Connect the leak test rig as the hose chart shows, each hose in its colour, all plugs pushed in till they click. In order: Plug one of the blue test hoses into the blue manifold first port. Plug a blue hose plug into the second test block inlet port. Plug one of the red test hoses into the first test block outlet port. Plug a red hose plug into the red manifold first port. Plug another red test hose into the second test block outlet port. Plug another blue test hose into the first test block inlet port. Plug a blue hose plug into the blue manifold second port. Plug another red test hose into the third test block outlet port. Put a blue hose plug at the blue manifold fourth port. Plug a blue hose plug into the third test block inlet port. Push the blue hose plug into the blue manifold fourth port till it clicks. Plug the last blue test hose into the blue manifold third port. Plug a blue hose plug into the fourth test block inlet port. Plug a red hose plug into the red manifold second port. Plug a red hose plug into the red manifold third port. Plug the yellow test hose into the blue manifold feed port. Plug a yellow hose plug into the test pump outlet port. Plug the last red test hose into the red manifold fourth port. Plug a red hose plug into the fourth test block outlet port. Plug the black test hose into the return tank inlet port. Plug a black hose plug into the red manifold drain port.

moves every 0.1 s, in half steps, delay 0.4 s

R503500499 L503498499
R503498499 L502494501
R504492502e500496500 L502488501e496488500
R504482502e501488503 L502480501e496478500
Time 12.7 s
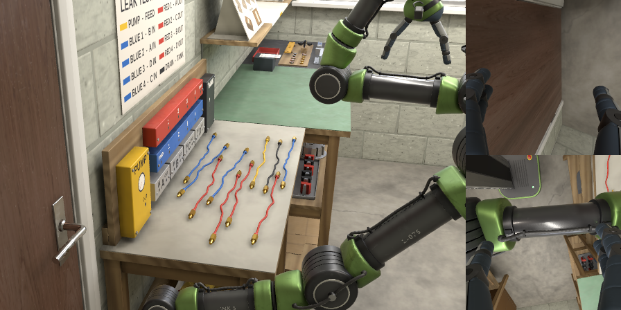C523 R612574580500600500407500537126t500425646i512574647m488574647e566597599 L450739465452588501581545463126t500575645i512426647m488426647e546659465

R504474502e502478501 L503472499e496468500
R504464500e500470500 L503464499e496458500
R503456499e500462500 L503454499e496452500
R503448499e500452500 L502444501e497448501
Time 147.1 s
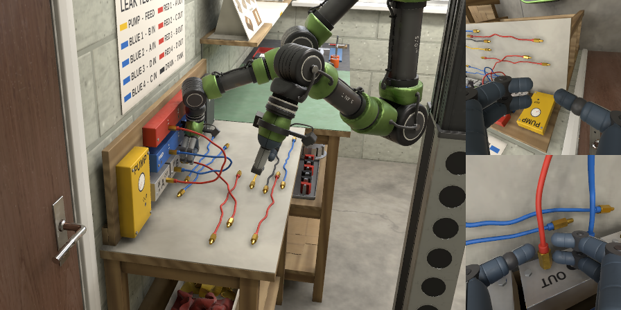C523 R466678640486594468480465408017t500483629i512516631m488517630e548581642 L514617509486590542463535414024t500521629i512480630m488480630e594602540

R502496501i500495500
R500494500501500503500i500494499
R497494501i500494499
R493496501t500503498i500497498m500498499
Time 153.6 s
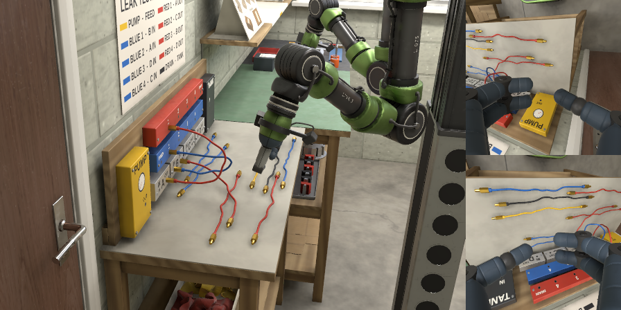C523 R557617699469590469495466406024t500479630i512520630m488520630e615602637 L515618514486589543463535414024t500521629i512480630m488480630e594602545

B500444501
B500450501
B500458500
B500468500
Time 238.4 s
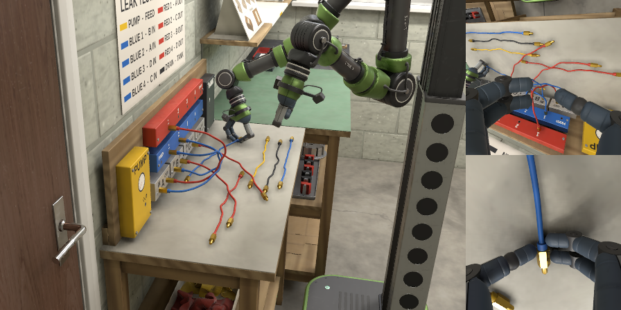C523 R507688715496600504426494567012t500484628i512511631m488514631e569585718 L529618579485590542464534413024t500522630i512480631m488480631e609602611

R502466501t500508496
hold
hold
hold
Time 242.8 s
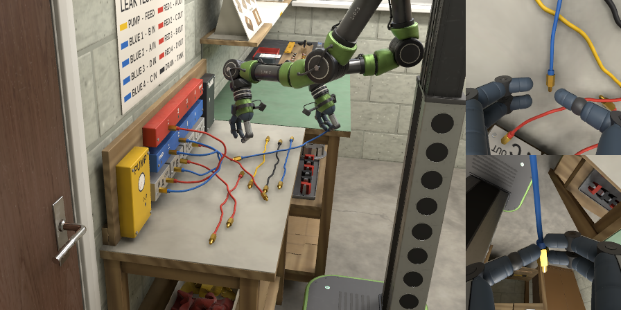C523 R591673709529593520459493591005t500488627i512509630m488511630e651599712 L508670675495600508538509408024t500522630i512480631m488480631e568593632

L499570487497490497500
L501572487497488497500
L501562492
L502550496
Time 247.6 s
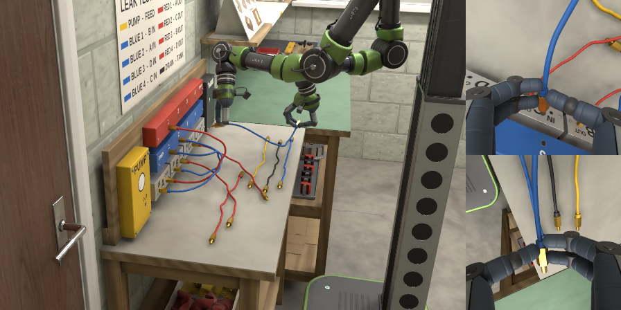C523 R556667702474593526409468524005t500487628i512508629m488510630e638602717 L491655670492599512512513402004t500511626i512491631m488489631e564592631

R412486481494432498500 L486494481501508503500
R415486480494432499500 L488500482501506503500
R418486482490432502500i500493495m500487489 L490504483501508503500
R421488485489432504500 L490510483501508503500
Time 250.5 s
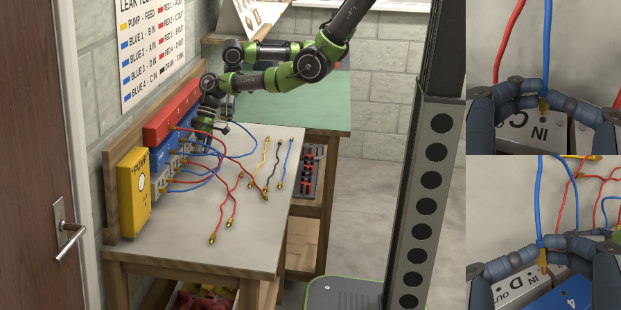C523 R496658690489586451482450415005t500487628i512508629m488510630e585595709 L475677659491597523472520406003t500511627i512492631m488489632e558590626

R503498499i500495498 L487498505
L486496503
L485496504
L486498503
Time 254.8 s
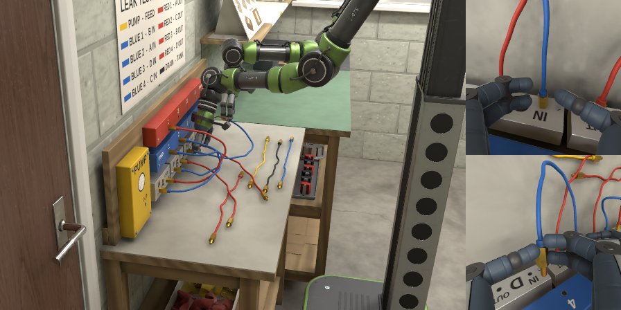C523 R496658690490587451482450415005t500488628i512508630m488511630e585595709 L476671657487596524473520406024t500521630i512480631m488480631e563594623

R443498482517498492500 L621510437501444492500
R450496489511498494500 L611510435501440492500
R463496499 L594508434501438492500
R477496503503500499500 L583508434501438492500
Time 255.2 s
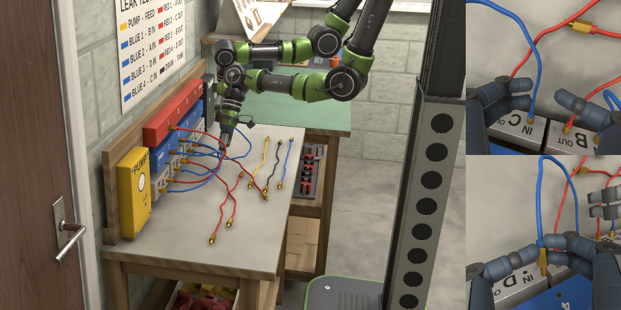C523 R491659686495590457481457412005t500488628i512508630m488511630e576590706 L496669649485596522489520403024t500521630i512480631m488480631e582601614

R489498504 L568506434501438492500
L562508433504438491500
L555508434503438493500
L551510439505438493500
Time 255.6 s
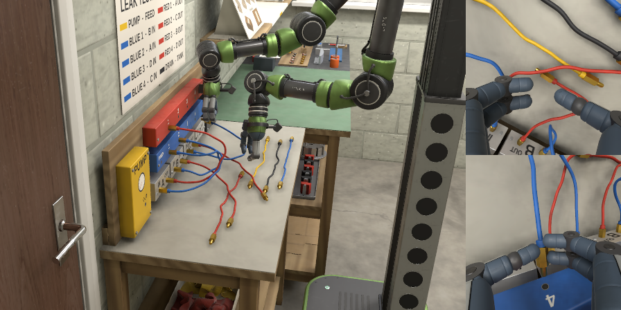C523 R481659684499593464481465408005t500488628i512508630m488511630e562579702 L515671638482597517523521405024t500521630i512480631m488480631e597603606

L543512451505440493500
L539512465507440494500
L535512489506442496500
L536510512505442498500
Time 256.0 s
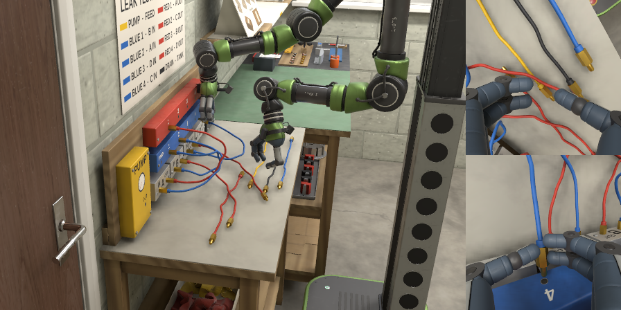C523 R480659684499594465481465408005t500488628i512508630m488511630e559577701 L526672627481597512557521421024t500521630i512480631m488480631e606603602

L535506530505446498500
Rt500510494m500487490 L530504537505450498500
L523502532505462498500
L516500524503474497500
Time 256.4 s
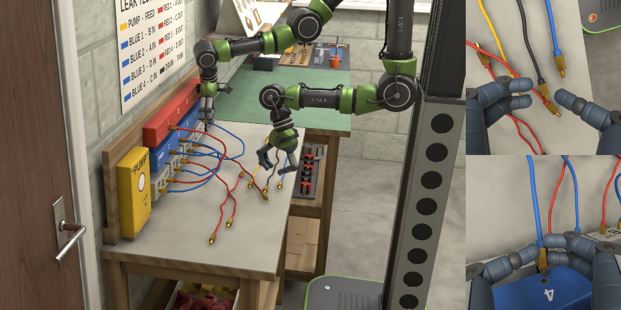C523 R480659684499594465481465408005t500488628i512508630m488511630e559577701 L533674620480598509582521447024t500521630i512480631m488480631e612602601

L507498514503486499500
L504498506
hold
hold
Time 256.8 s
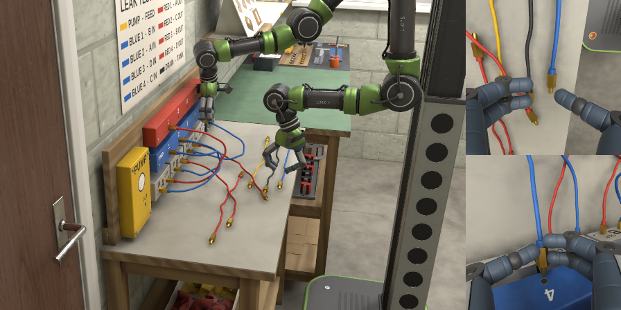C523 R480659684499594465481465408005t500488628i512508630m488511630e559577701 L538675625479598505594522474024t500521630i512480631m488480631e614602600

hold
R497498501
R492500503500502500500
R488500503
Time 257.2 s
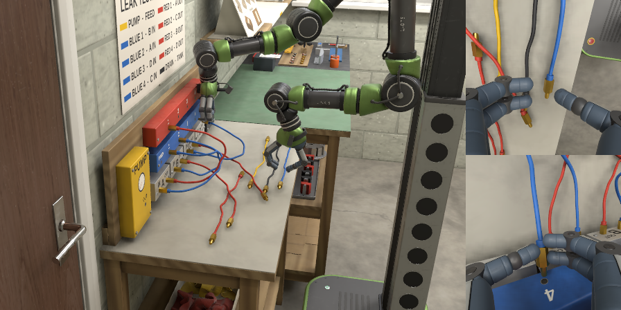C523 R480659684499594465481465408005t500488628i512508630m488511630e559577702 L538675627479598505596521481024t500521630i512480631m488480631e614602600

R485498504501502503500
R487496505501502507500
R487492505503504512500
hold
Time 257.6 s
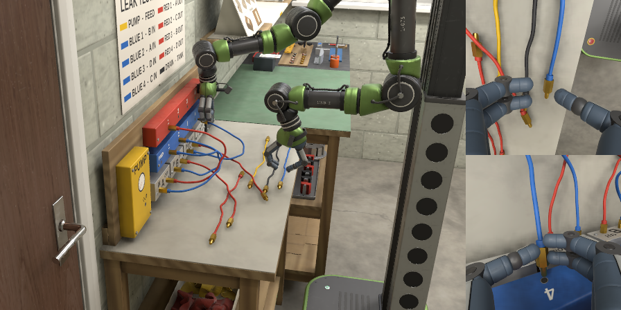C523 R479659685499594465480465408005t500488628i512508630m488511630e558576701 L538675627479598505596521480024t500521630i512480631m488480631e614602600

hold
Rt500511493i500494498m500487491
Ri500497500
Ri500495497
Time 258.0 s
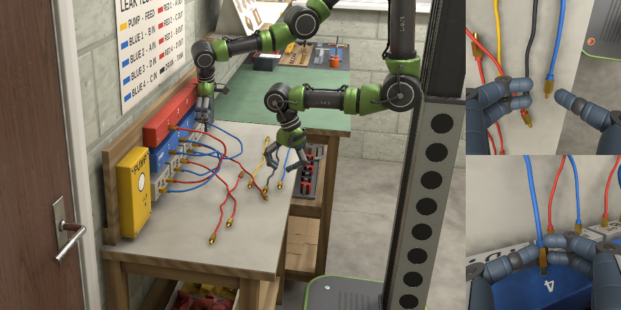C523 R476659685495594466480466408005t500488628i512508630m488511630e557575701 L538675627479598505596521480024t500521630i512480631m488480631e614602600

hold
hold
R499496502
R501492503501502503500
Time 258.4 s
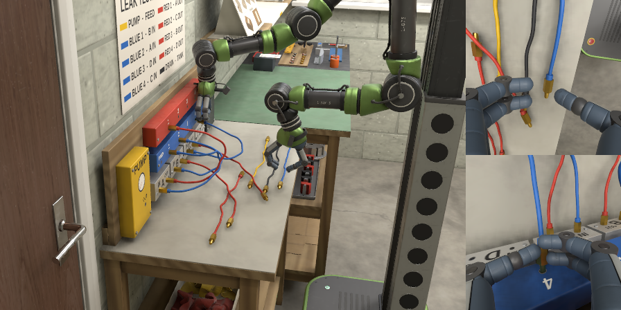C523 R476659685493594467480466408001t500488628i512503628m488510628e558575701 L538675627479598505596521480024t500521630i512480631m488480631e614602600

R501488503500502504500
R503486503500502504500
R501488503500502504500
R496490505
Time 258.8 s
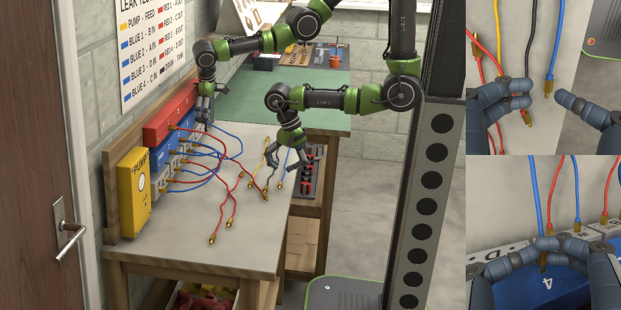C523 R476658685493594467480466408000t500488628i512500626m488510628e558576701 L538675627479598505596521480024t500521630i512480631m488480631e614602600

R489494504
R485494504
R482494505
R481494505
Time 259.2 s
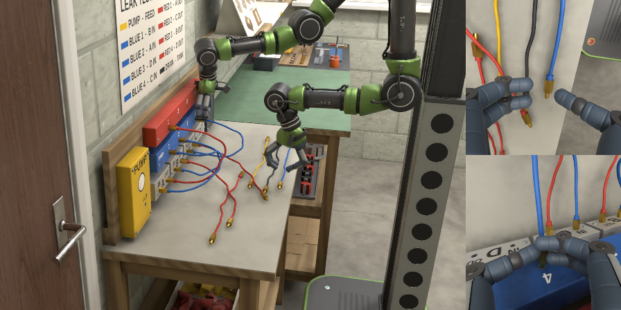C523 R476657685491594467480466408000t500488628i512500626m488510628e561578702 L538675627479598505596521480024t500521630i512480631m488480631e614602600

Rt500512492m500487493
R487496501
hold
hold
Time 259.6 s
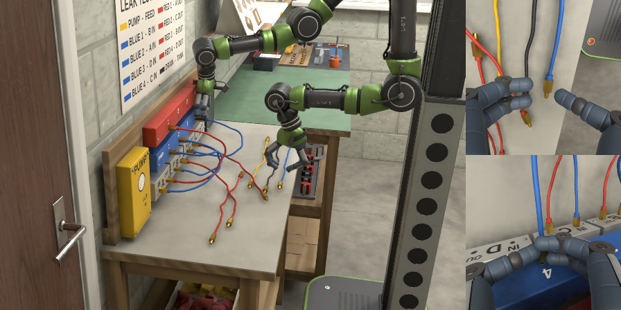C523 R474657686491594467480466408000t500488628i512500625m488510628e559576702 L539675627479598505596521480024t500521630i512480631m488480631e614602600

hold
hold
R498496499
R505496498t500509494m500490495
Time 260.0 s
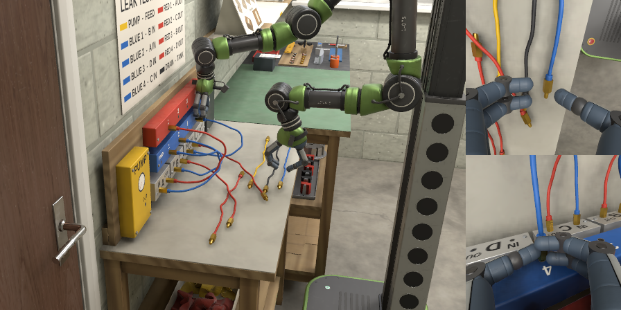C523 R474657686490594467480466408000t500488628i512499625m488510628e557575702 L539675627479598505596522480024t500521630i512480631m488480631e613602600

R506496496t500503498m500496498
Rt500499500i500501500m500501500
Rt500498500i500502500m500502500
Rt500496500i500504500m500504500
Rt500496500i500505500m500505500
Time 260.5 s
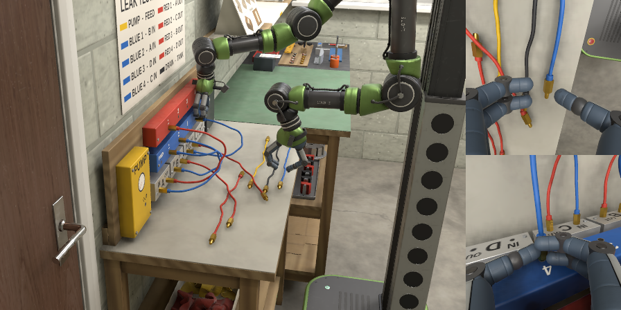C523 R474657686489594467480466408000t500488628i512499625m488510629e558576702 L538675627479598505596521480024t500521630i512480631m488480631e613602600

Rt500491500i500515503m500507501
Rt500493501i500515505m500506502
Rt500497501i500513504m500505502
Ri500508503
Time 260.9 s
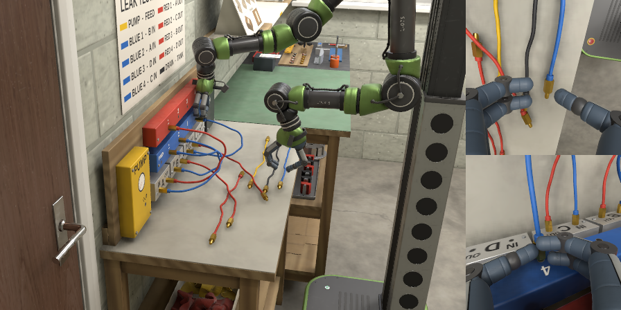C523 R474656686490594467480466408005t500485628i512502625m488512628e559577702 L538675627479598505596521480024t500521630i512480631m488480631e614602600

R506496502
R514484504
R521470507
R528458510
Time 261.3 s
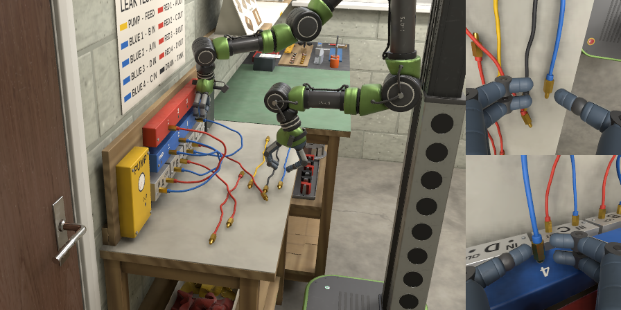C523 R474656686490594467480466408022t500478629i512517629m488519630e559576702 L538675627479598505596521480024t500521630i512480631m488480631e614602600

R529456513
R522468510
hold
hold
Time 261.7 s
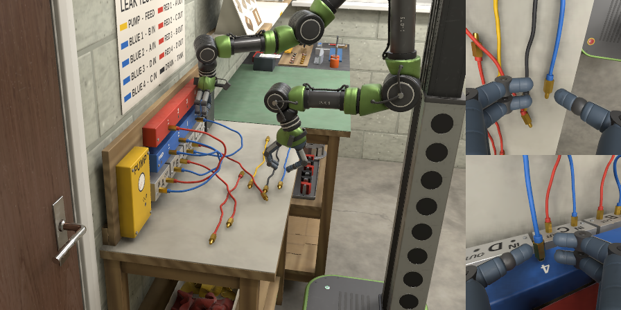C523 R476653686490594467480466408023t500479629i512519630m488519631e561579702 L538675627479598505596521480024t500521630i512480631m488480631e614602600

hold
hold
hold
R499512502
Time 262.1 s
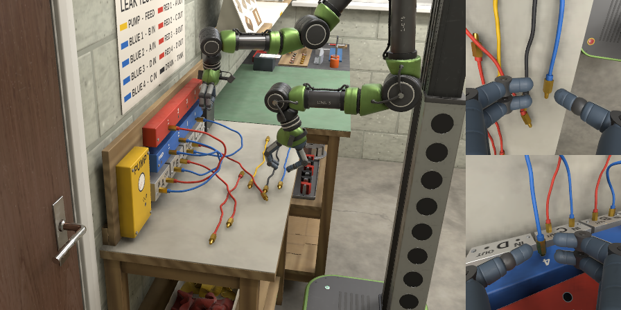C523 R479648688490594467480466408023t500479629i512519630m488519631e566583703 L538675627479598505596521480024t500521630i512480631m488480631e614602600

R493526501501498503500
R489538500
R487540499
R493534497499500502500
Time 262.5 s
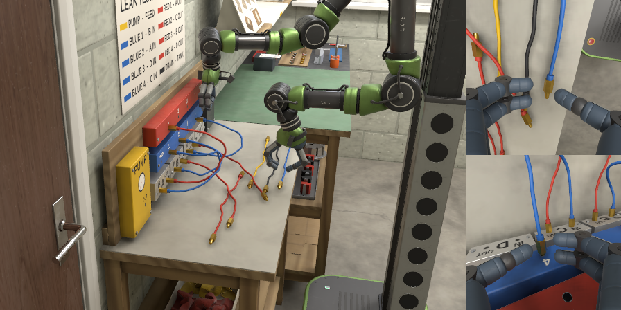C523 R479649688490594467480466408023t500479629i512519630m488519631e566583703 L538675627479598505596521480024t500521630i512480631m488480631e614602600

R497528497
R501520494
R501514494
R504510495
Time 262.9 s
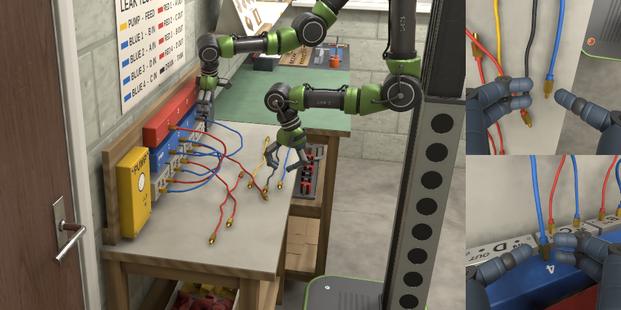C523 R477655688490594467481466408023t500479629i512519630m488519631e563581703 L538675627479598505596521480024t500521630i512480631m488480631e614602600

R503504499
hold
hold
Rt500504500i500496500m500496500
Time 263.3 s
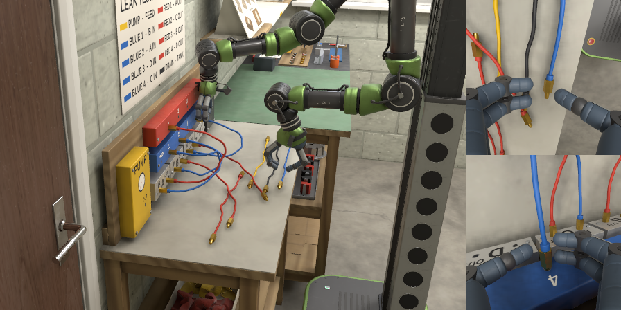C523 R476659687489594467481465408023t500479629i512519630m488519631e562579702 L538675627479598505596521480024t500521630i512480631m488480631e614602600

Rt500505500i500495500m500495500
Ri500495500m500495500
Rt500505500i500495500m500495500
Rt500505500i500495500m500501500
Rt500505500i500495500m500501500
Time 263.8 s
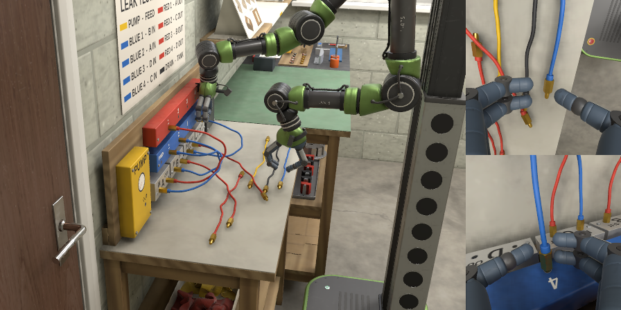C523 R476659686489594467481465408020t500481629i512518631m488518631e561579702 L538675627479598505596521480024t500521630i512480631m488480631e614602600

Rt500499500i500495500
R503494499502502505500i500495500
R503490499502504510500t500501499i500499499m500499499
Rt500507497i500497498m500496498
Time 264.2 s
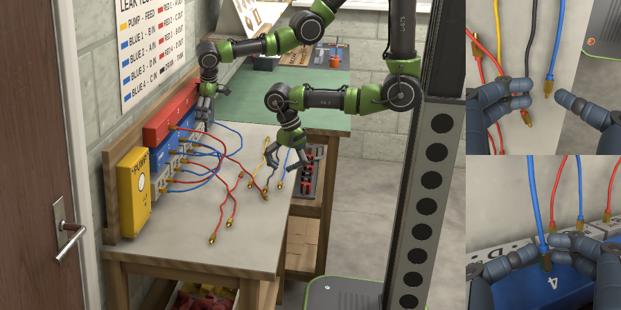C523 R476659686489594467481466408010t500486630i512512631m488516631e561579702 L538675627479598505596521480024t500521630i512480631m488480631e614602600

Rt500509496i500496497m500494498
R497496501m500495498
R492496503t500508495i500495497m500495498
R488496503t500509494i500493496m500494497
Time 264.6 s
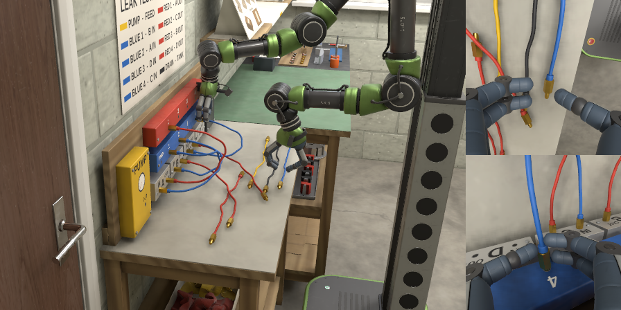C523 R476659686486594468481466408010t500485630i512509631m488516631e563580702 L538675627479598505596521480024t500521630i512480631m488480631e614602600

R483496504t500510494m500493497
R480498506t500511494i500492496m500492496
R477496507t500512492i500491495m500490495
R480496506t500512492i500490495
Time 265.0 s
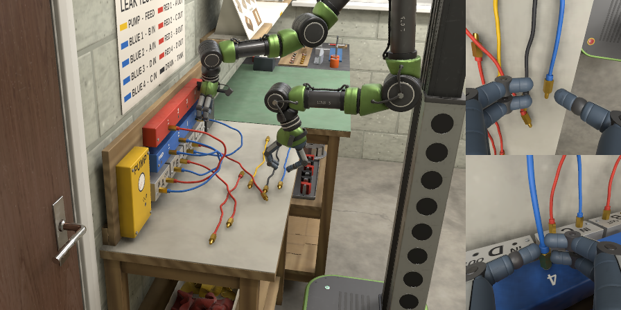C523 R476658687485594468481466408006t500489629i512509630m488514630e564581702 L539675627479598505596521480024t500521630i512480631m488480631e614602600

hold
R485494504
hold
hold
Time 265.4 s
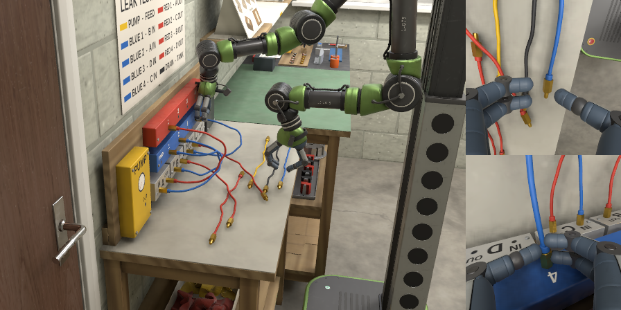C523 R474659687485594468481466408005t500490628i512509630m488515630e561579702 L539675627479598505596522480024t500521630i512480631m488480631e614602600

R495494502
R502494501
R502494501t500507496i500495497m500493497
Rt500497500i500504499m500500499
Rt500490502i500510500m500505500
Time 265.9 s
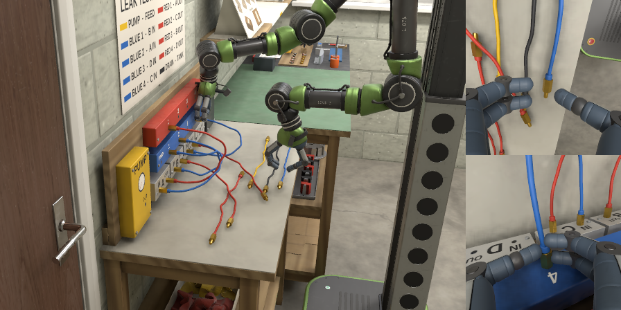C523 R474659687485594468481466408005t500490627i512509630m488515630e561578702 L539675627479598505596522480024t500521630i512480631m488480631e613602600

Rt500489502i500511501m500505500
Rt500490502i500509501m500505500
Rt500496501i500504501
Ri500501500m500501500
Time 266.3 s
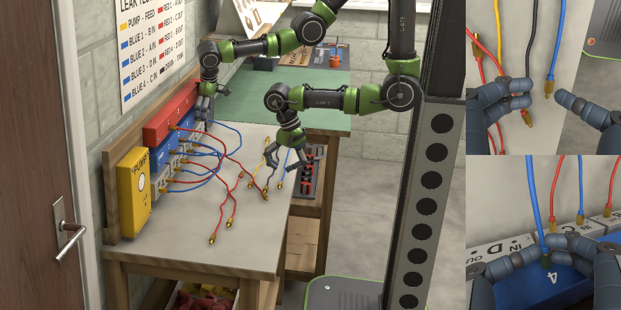C523 R475659687485594468481466408006t500489628i512510630m488515630e563580702 L538675627479598505596521480024t500521630i512480631m488480631e613602600

R504498500t500501500
R508492501
R515484505
R530474511500504500500
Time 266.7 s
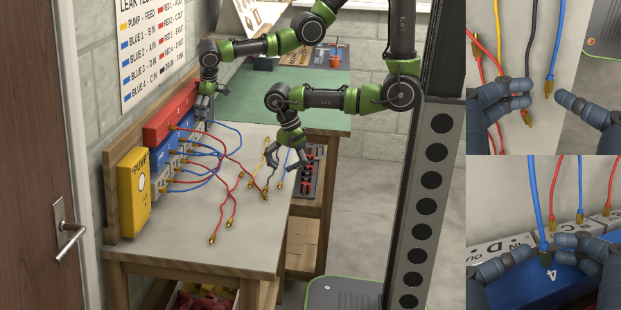C523 R474658687485594468481466408025t500478630i512520631m488520630e563580702 L538675627479598505596521480024t500521630i512480631m488480631e614602600

R547470518500508500500
R565476531501520498500
R582490542502532496500
R599508558502546494500
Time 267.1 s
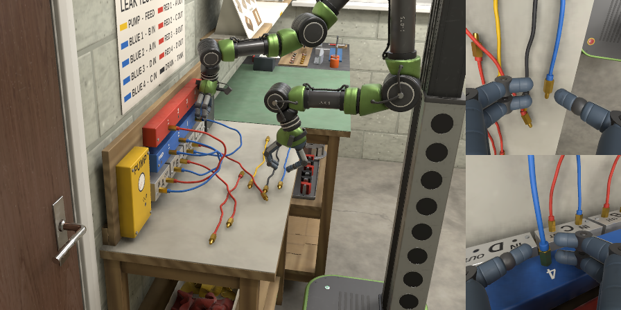C523 R475657687485594468481466408025t500479630i512520631m488520630e564581702 L538675627479598505596521480024t500521630i512480631m488480631e614602600

R611524570502556494500
R618530575502562494500
R616532575503564493500
R615530572503566493500
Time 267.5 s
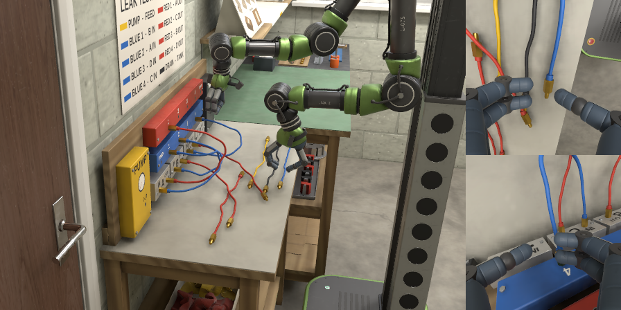C523 R486654693481594471468467411024t500479630i512520631m488520630e575589705 L538675627479598505596521480024t500521630i512480631m488480631e614602600

R614532569501564492500
R617534566500564496500
R623536564499562497500
R625538559499562497500
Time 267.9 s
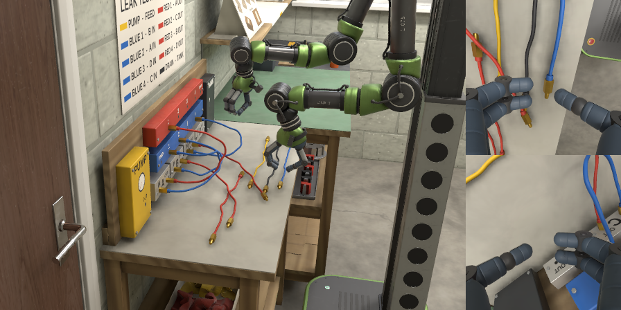C523 R506659706476595481437469428024t500479630i512520631m488520630e593598710 L538675627479598505596521480024t500521630i512480631m488480631e614602600

R624540552497564497500
R619542532498564495500
R615544511497564492500
R602538486495558491500
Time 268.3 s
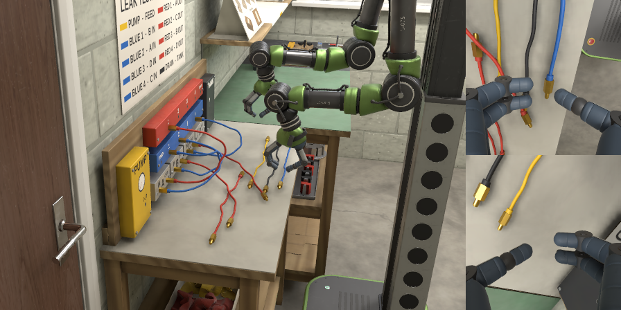C523 R526665718472596490414471457024t500479630i512520631m488520630e610602713 L538675627479598505596521480024t500521630i512480631m488480631e614602600

R585530470495552491500
R561520461497540492500
R539512465499528493500
R521506476
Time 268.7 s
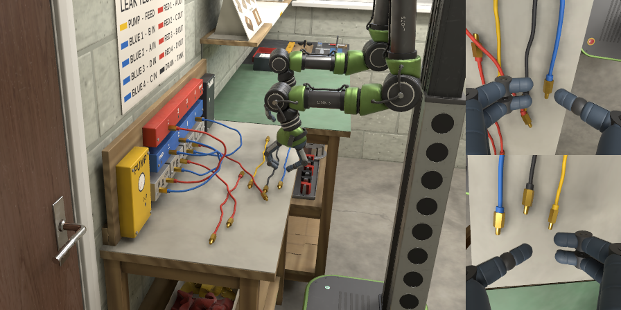C523 R546672723473596499404473493024t500479630i512520631m488520630e627603712 L538675627479598505596521480024t500521630i512480631m488480631e613602600

R509502489499506497500
R502500496498502499500
R501500498
hold
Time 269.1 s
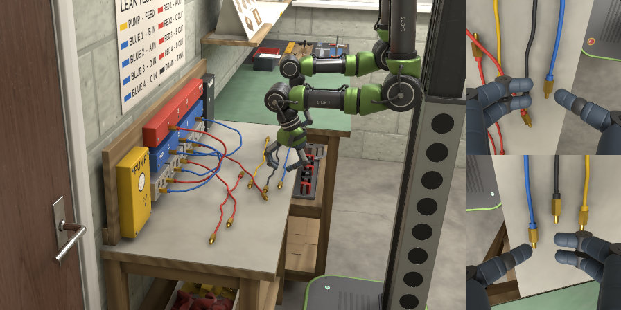C523 R556676718478597504404478516024t500479630i512520631m488520630e636602711 L538675627479598505596521480024t500521630i512480631m488480631e613602600

hold
hold
R501532498498504488500 L500534491497502488500
R502562496496510479500 L498564484494504478500
R499572497495510476500 L496572485493504475500
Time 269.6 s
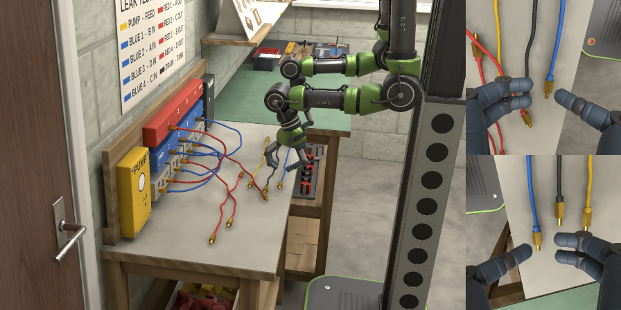C523 R557676717479598503404479518024t500479630i512520631m488520630e636602712 L538675627479598505596521480024t500521630i512480631m488480631e613602600

R497558501496504479500 L496558494494504480500
R497538501 L498538499
R502522501 L504524502498500495500
R504512500 L506512501
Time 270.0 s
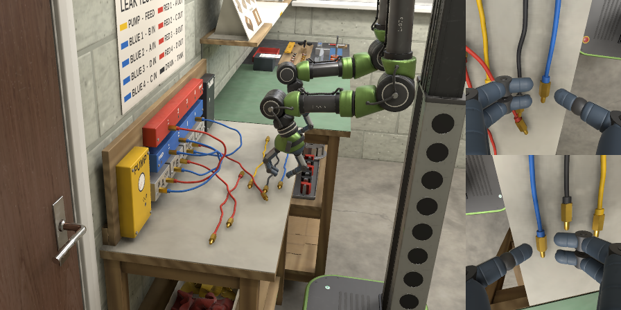C523 R557682716486599503403486521024t500479630i512520631m488520630e632603712 L539682625487599504597514479024t500521630i512480631m488480631e609602602

R503510499
hold
Rt500502502i500497501m500496500 Lt500499503i500504500m500504500
Rt500503502i500496501 Lt500498503i500505500m500505500
